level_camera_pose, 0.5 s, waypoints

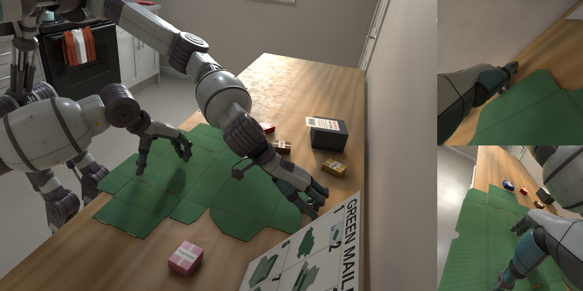R -130 536 761, 2 100 1, 79 -2 61, 119, tips 22 -14 152, 30 130 154, 6 130 154. L 243 574 642, 23 97 13, -94 18 30, 0, tips 83 -118 99, 33 -100 130, 7 -105 137. Base. Camera 1416, 4 52 85, 100 -7 0
R468634440502600501579498561119t500500500i500500500m500500500 L561644410523597513406518530000t500500500i500500500m500500500 B500500500

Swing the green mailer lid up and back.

R467634440m500500501 L561644410522597513406518530000m500501500 B482500500
